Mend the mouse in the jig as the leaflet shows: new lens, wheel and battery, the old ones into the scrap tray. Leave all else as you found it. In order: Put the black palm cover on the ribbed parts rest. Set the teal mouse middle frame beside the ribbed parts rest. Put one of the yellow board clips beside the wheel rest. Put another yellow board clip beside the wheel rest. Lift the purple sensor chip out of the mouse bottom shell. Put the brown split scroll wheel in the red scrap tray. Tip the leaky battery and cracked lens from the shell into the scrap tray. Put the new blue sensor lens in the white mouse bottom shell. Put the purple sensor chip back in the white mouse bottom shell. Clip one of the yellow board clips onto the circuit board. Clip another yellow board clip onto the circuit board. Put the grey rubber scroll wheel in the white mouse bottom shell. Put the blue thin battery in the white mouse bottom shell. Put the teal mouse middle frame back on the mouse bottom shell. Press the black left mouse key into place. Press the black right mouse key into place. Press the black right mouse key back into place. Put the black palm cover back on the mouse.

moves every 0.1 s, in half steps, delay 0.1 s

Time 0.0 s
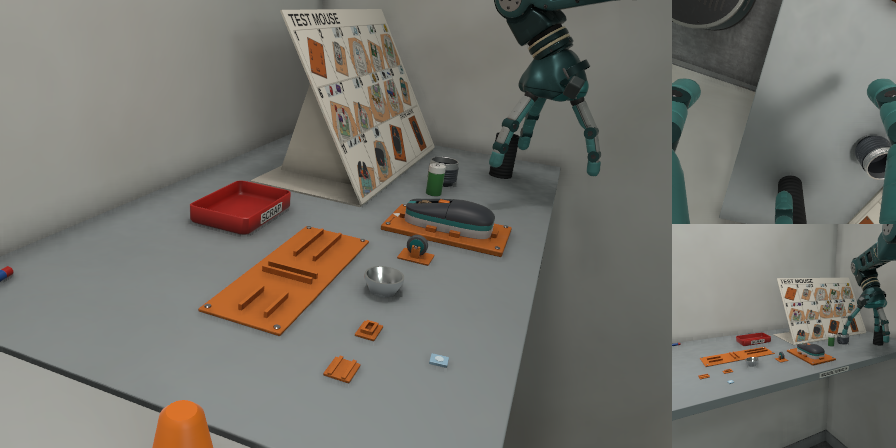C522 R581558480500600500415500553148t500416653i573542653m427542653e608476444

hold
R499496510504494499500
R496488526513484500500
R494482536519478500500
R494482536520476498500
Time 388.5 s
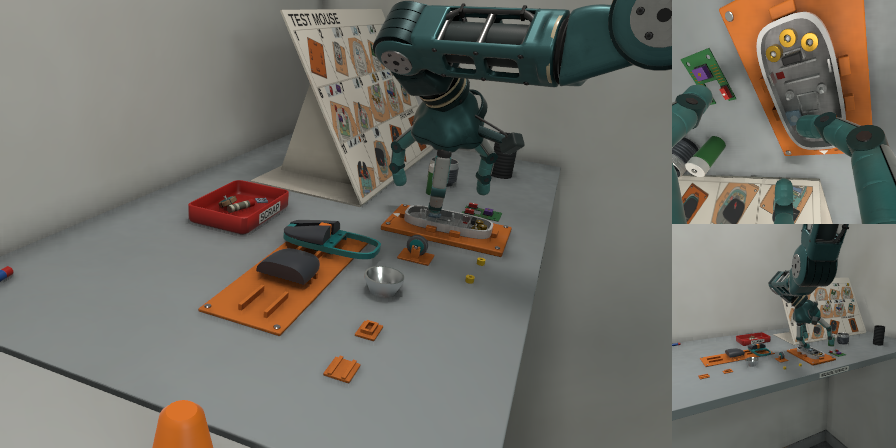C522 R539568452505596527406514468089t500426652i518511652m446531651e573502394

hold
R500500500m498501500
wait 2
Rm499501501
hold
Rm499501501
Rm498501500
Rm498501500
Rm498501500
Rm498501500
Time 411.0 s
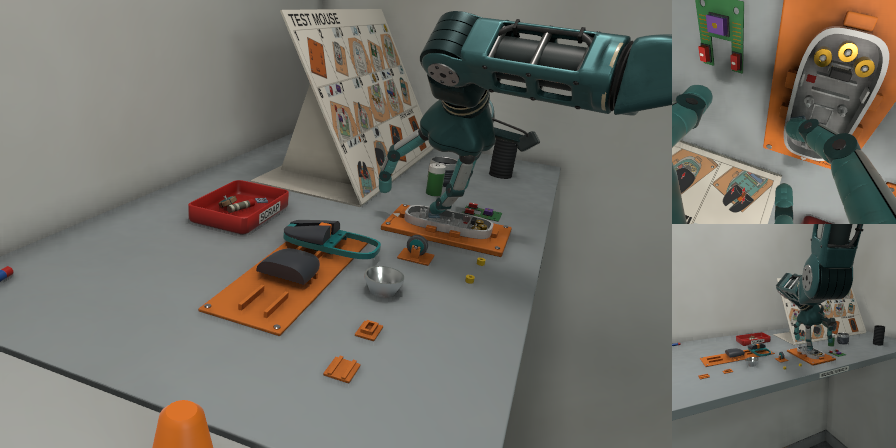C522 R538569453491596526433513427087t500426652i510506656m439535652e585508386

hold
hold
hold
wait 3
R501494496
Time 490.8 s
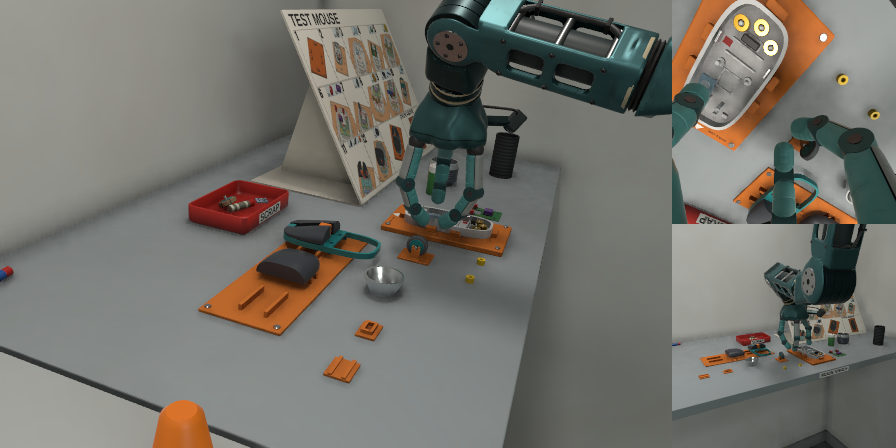C522 R534567429499600500479500402056t500423653i514508653m487508653e589510381

R502504507
R502504507
R501506504
R501506503
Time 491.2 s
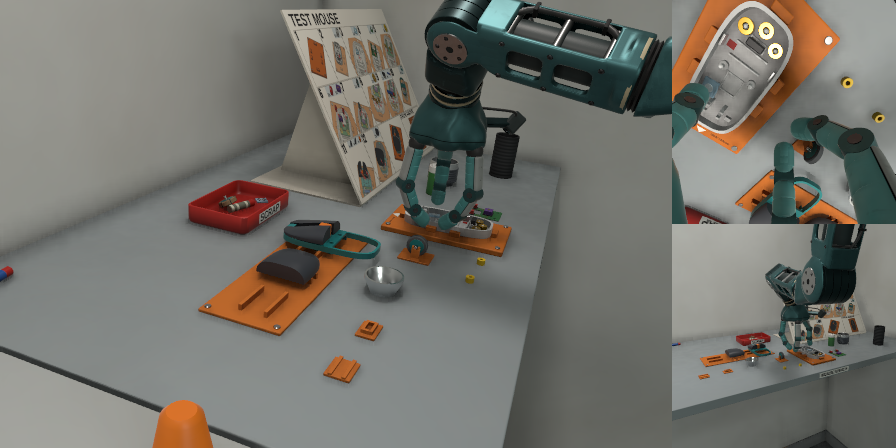C522 R535568431499600500479500402056t500423653i514508653m487508653e589510381

R501506503
R501506503
R500506500
R500506500
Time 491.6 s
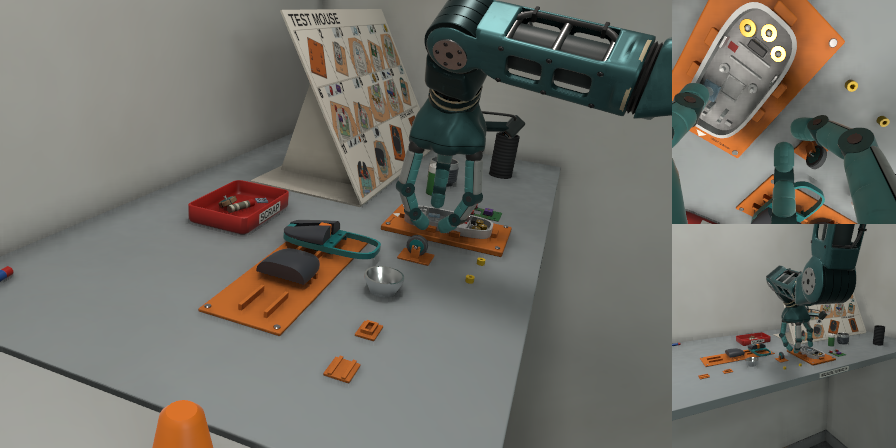C522 R535569431499600500479500402056t500423653i514508653m487508653e589510381

R500506500
R497504501
hold
R500500500
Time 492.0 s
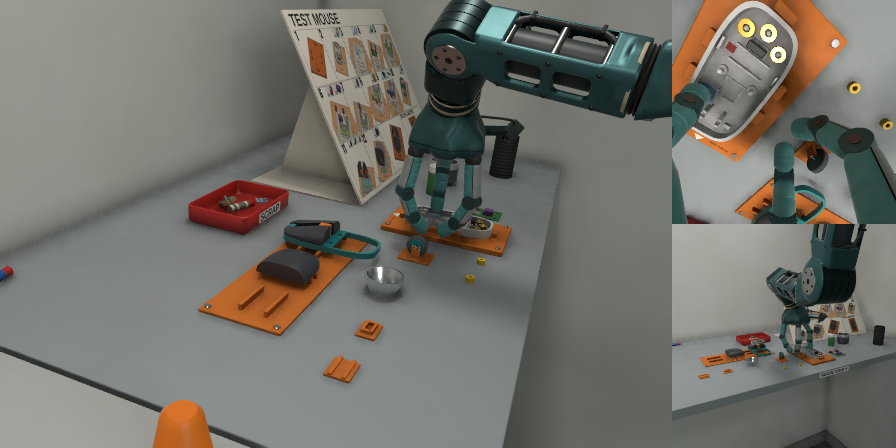C522 R535570431499600500479500402056t500423653i514508653m487508653e588510381

hold
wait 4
R500502500
hold
R499502497
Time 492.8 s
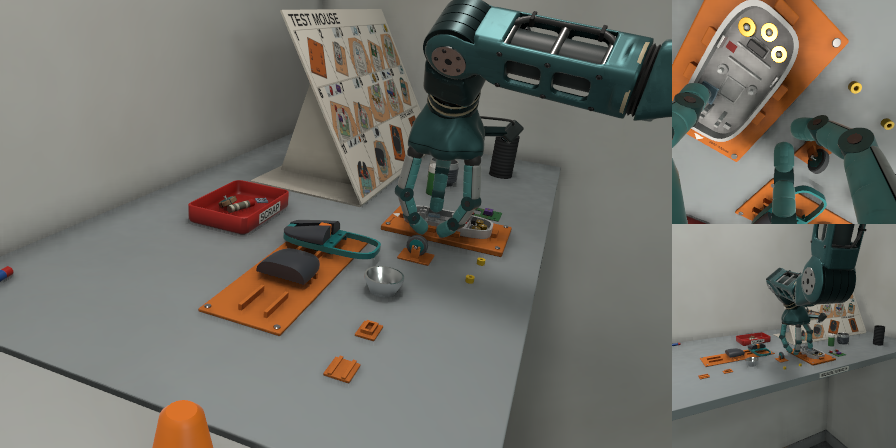C522 R535570431499600500479500402056t500423653i514508653m487508653e589510381

hold
R501502496
R501502496
hold
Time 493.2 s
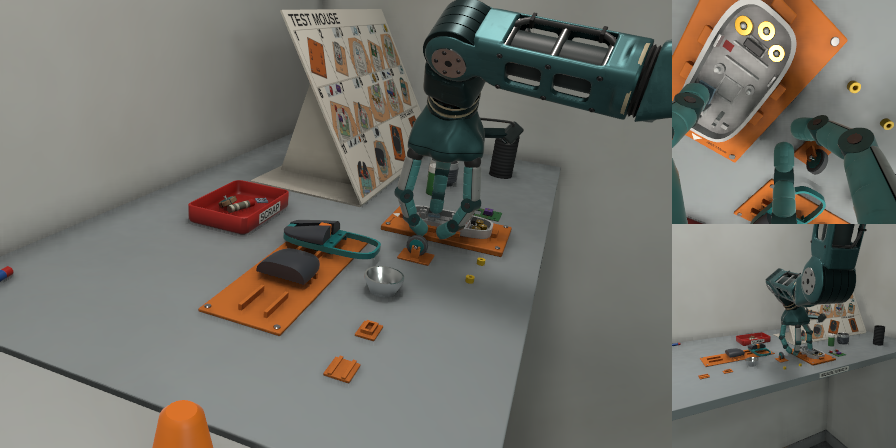C522 R535571431499600500479500402056t500423653i514508653m487508653e589510381

R501500498
hold
R501500498
hold
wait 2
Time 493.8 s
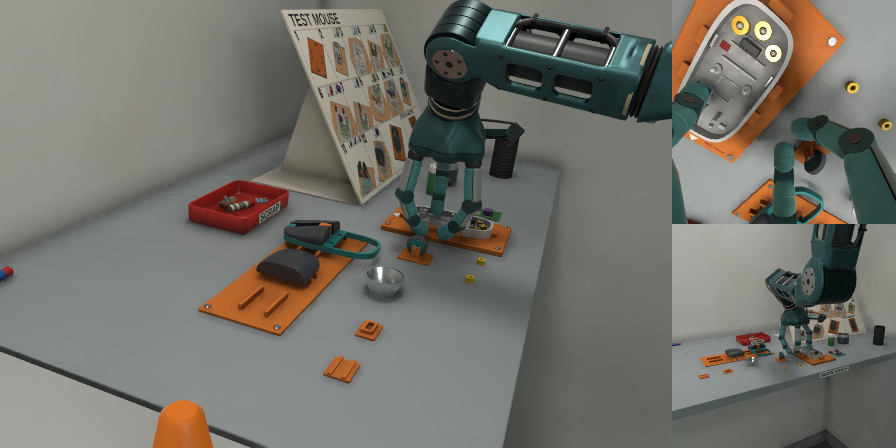C522 R535571430499600500479500402056t500423653i514508653m487508653e589510381

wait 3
R501502498
hold
R501500498t500499500
R501500496t500495499
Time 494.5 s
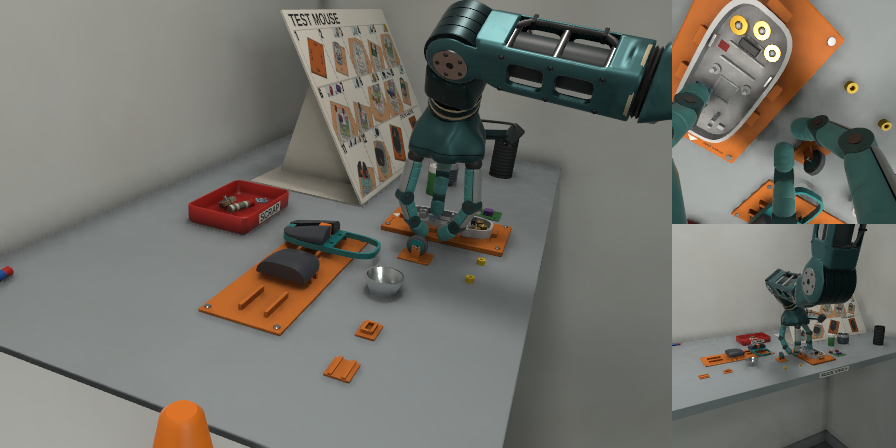C522 R535571430499600500479500402056t500423653i514508653m487508653e589510381

Rt500492498
R501500498t500490497
R499500497t500498499
Rt500505501
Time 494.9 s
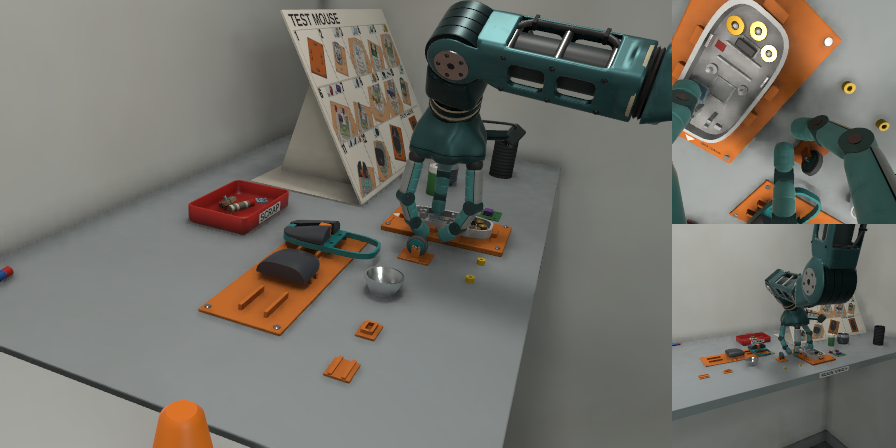C522 R535571429499600500479500402061t500415651i514508653m487508653e589510380

R500498500t500509502
Rt500507501
hold
hold
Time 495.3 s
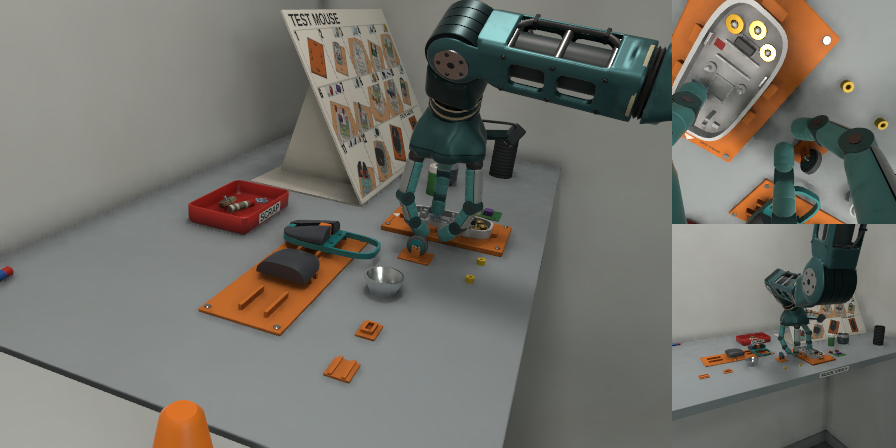C522 R535571429499600500479500402056t500422652i514508653m487508653e589510380

hold
hold
hold
hold
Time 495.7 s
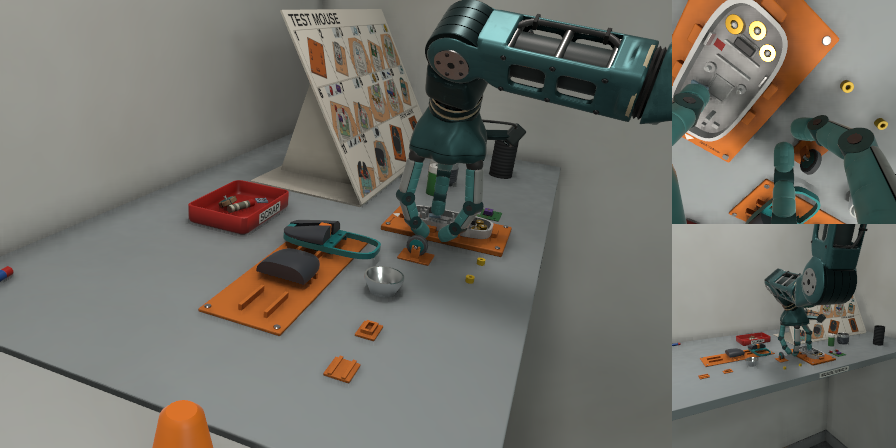C522 R535571429499600500479500402055t500423652i514508653m487508653e589510380

R500498500
R500496500
R499494497
R499494497
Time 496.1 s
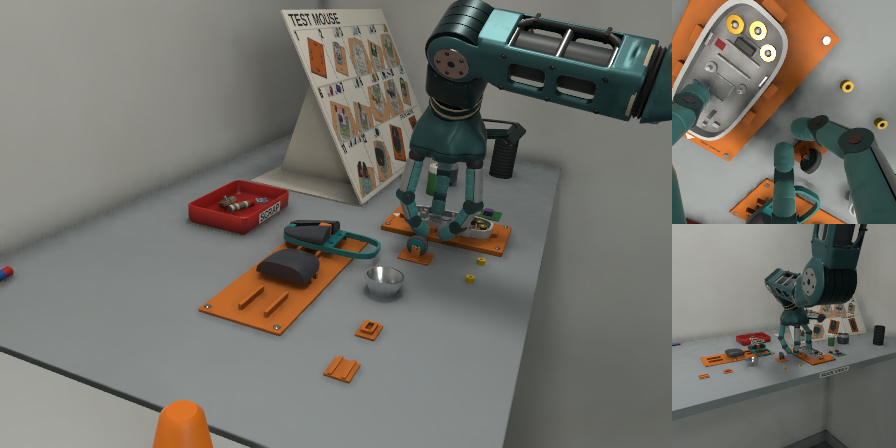C522 R535571429499600500479500402055t500423652i514508653m487508653e589510380

R497496495
R497498495
R499498497
hold
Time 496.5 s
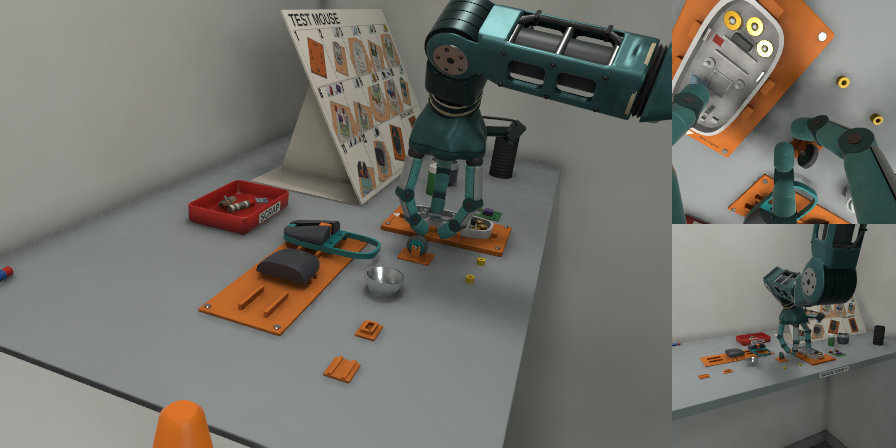C522 R534570428499600500479500402055t500423652i514508653m487508653e589510380

hold
Rt500496501
hold
Rt500495500
Rt500496499
hold
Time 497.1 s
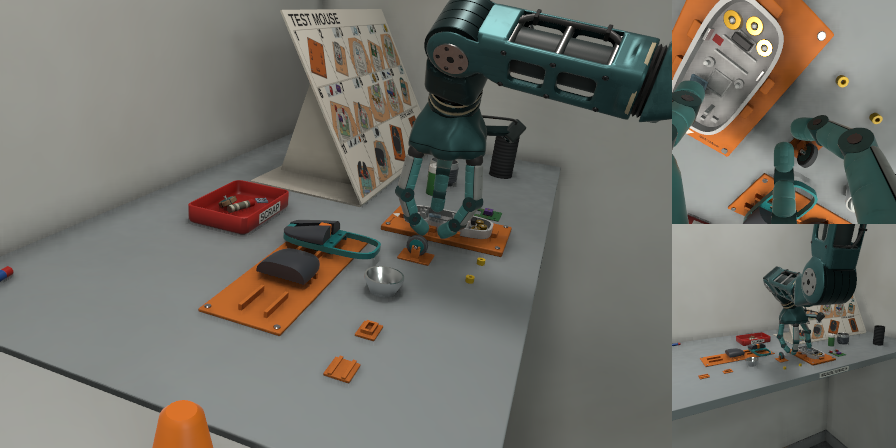C522 R534570428499600500479500402059t500418653i514508653m487508653e589510380

hold
Rt500499500
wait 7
Rt500496500
hold
hold
hold
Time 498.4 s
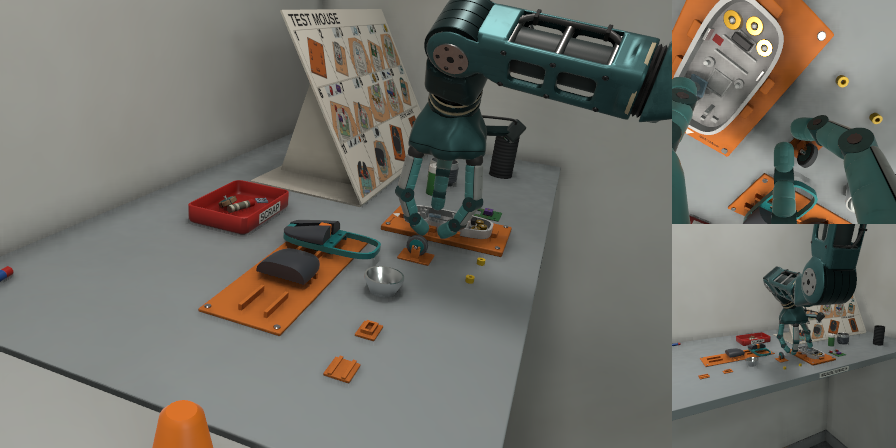C522 R534570428499600500479500402063t500412652i514508653m487508653e589510380

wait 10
R499502497
R499504496
R499506496
R499506497
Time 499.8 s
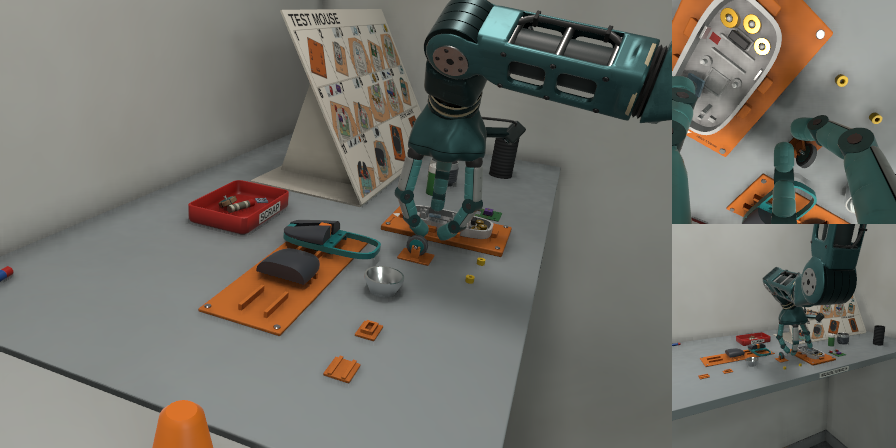C522 R534570428499600500479500402063t500412652i514508653m487508653e589510380

R500504500
R500504500
R501504498
R499504497
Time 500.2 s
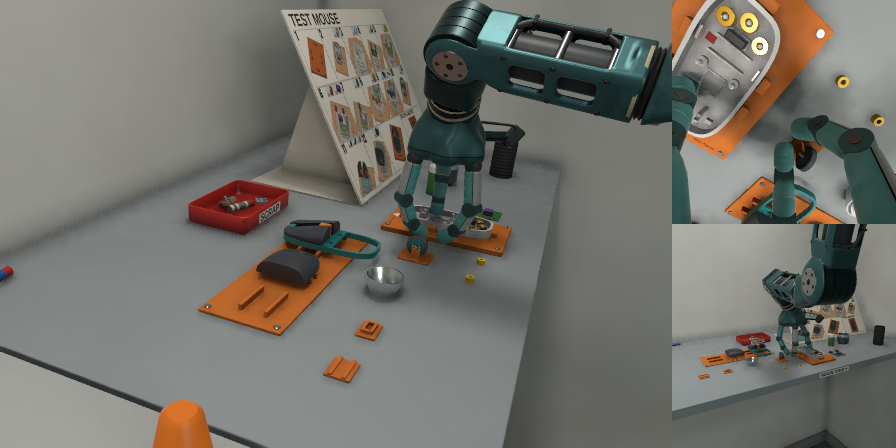C522 R534571428499600500479500402063t500411652i514508653m487508653e589510380

Rt500496498
Rt500493496
Rt500491495
Rt500499499
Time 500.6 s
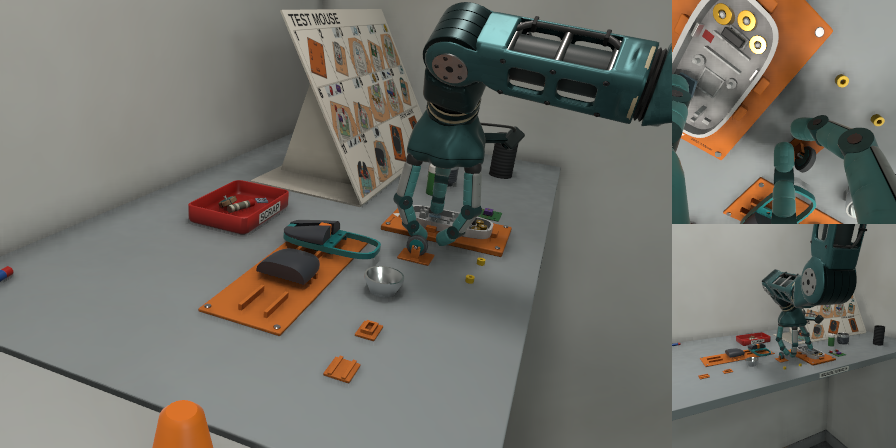C522 R534572427499600500479500402067t500406649i514508653m487508653e589510380

Rt500505503
Rt500507504
Rt500505503
Rt500503501
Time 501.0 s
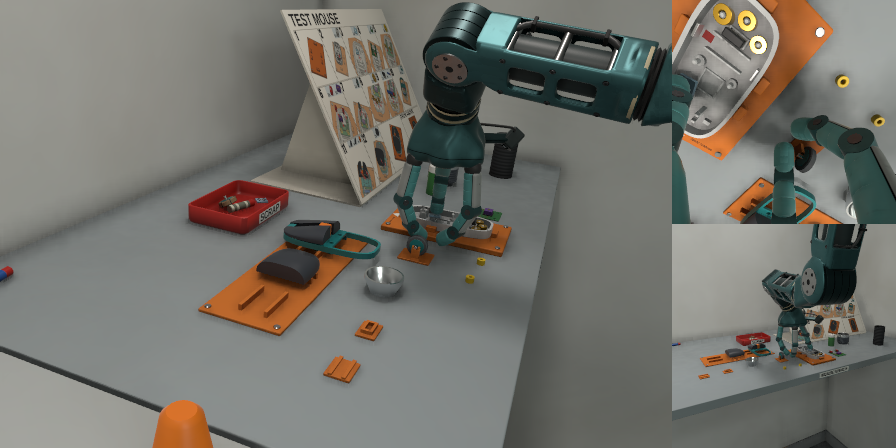C522 R534572427499600500479500402065t500409651i514508653m487508653e589510380

Rt500501500
R500500500t500498498
Rt500495497
Rt500497498
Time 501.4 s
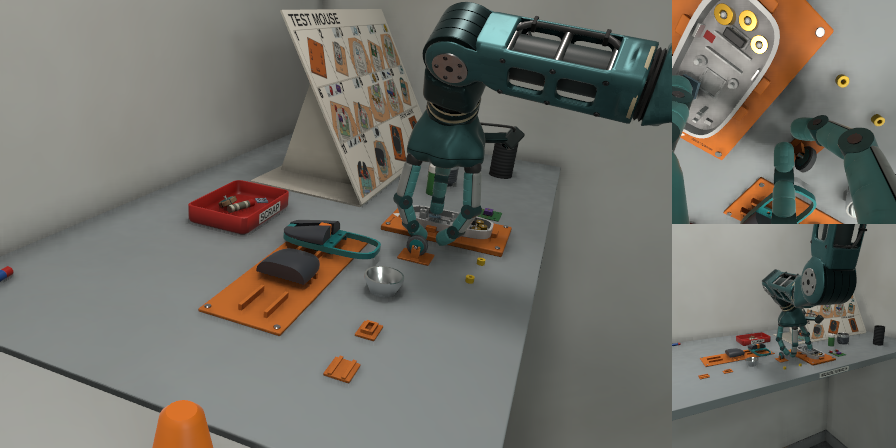C522 R534572427499600500479500402065t500409650i514508653m487508653e589510380

Rt500502501
Rt500504503
hold
R501500498t500502501
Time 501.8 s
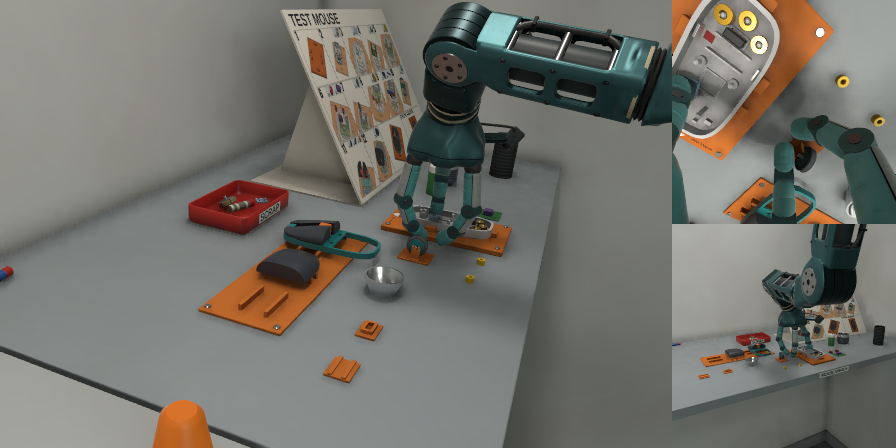C522 R534572427499600500479500402065t500409651i514508653m487508653e589510380

R501500496t500501500
Rt500498498
R501500498t500496497
R501500498t500496498
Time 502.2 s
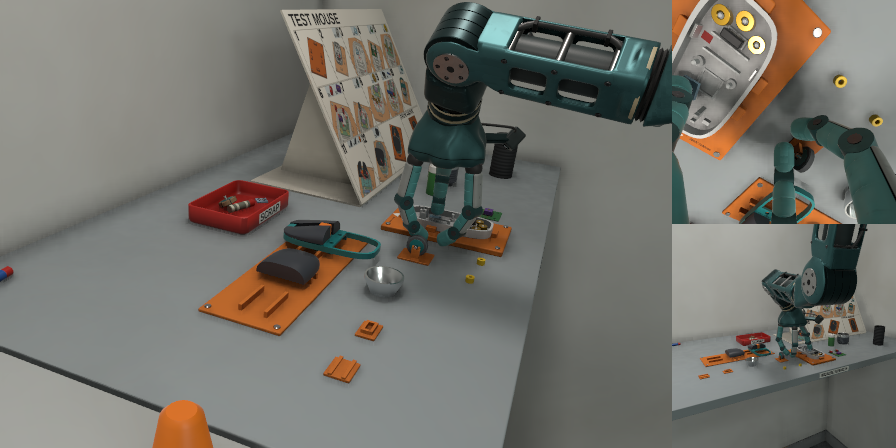C522 R534572427499600500479500402065t500409650i514508653m487508653e590510380

R501500496t500501501
Rt500504503
R501500498
Rt500503501
